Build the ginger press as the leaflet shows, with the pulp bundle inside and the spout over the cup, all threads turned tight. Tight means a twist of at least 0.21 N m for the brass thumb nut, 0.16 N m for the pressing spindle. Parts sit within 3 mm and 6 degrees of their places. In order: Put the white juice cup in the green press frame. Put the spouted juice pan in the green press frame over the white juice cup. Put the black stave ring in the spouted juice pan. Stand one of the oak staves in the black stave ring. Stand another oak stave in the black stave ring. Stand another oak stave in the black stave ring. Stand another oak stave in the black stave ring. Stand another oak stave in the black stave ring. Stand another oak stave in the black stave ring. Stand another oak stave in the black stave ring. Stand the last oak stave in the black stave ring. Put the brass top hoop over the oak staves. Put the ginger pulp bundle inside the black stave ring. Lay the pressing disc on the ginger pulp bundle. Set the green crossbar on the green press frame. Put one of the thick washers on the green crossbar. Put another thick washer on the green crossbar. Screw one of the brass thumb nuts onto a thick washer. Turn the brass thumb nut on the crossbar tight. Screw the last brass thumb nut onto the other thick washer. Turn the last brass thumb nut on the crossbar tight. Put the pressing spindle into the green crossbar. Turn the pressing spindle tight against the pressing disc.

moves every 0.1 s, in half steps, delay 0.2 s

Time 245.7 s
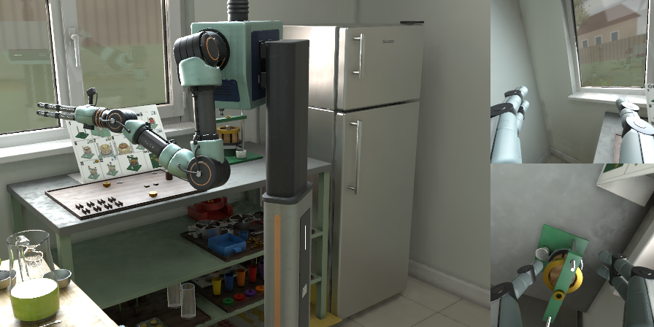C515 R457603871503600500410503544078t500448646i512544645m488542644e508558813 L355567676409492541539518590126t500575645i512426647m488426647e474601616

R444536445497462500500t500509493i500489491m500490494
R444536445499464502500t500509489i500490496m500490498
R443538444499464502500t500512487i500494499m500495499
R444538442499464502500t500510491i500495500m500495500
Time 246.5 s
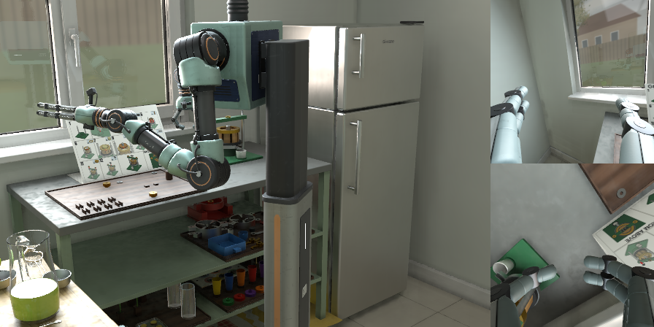C515 R433619849503600499400503493033t500471630i512522631m488522631e494572801 L355567676409492541539518590126t500575645i512426647m488426647e474601616

R446540444500466503500t500505499i500498499m500498499
R447540442500466503500t500500501i500499500m500499500
R448538443500466503500t500501499i500498499m500498499
R448542443500466503500t500507497i500494498m500494498
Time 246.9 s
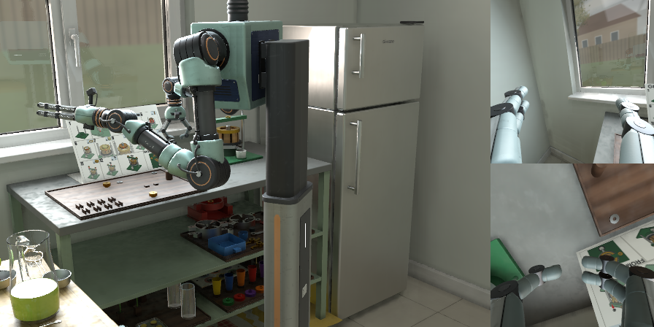C515 R422628838502600498405501469025t500478629i512520630m488520630e486577793 L355567676409492541539518590126t500575645i512426647m488426647e474601616

R450542445502466501500t500502500i500501500m500501500
R451546443502464501500i500502501
R453548444502466501500
R458548451500468503500
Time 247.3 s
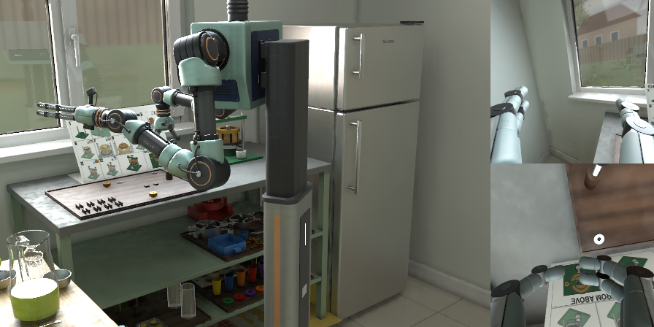C515 R411637826501600499415500447019t500481628i512517629m488517629e478580784 L355567675409492541539518590126t500575645i512426647m488426647e474601616

R462548455500472503500
R476544469502480501500
R486538480502486501500
R494524492
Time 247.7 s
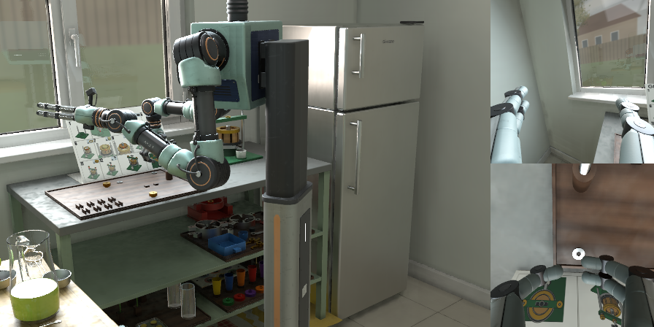C515 R402647817500600499429500430023t500479629i512520630m488520630e471580777 L355567675409492541539518590126t500575645i512426647m488426647e474601616

hold
R501500498
hold
hold
